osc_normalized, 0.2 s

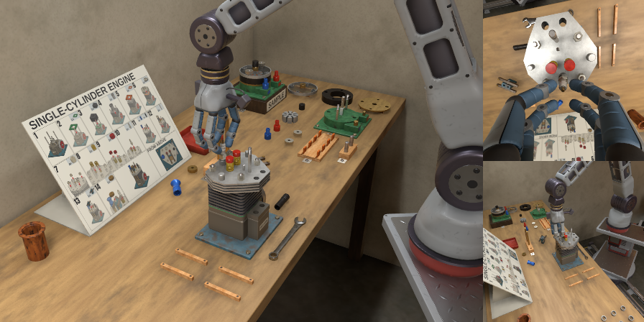R 756 -221 222, 0 0 -100, 66 75 0, 18, tips 19 -17 147, 18 17 147, -18 17 147, -18 -16 146. Base. Camera 755 753 761, -5 -85 -52, -100 6 0

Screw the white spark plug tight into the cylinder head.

[0.021, 0.043, 0.000, -0.001, 0.001, 0.709, 0.72, 0.000, 0.000, 0.000, 0.000, 0.000, 0.000, 0.000, 0.000, 0.000, 0.000, 0.000, 0.000, 0.000, 0.000, 0.000]
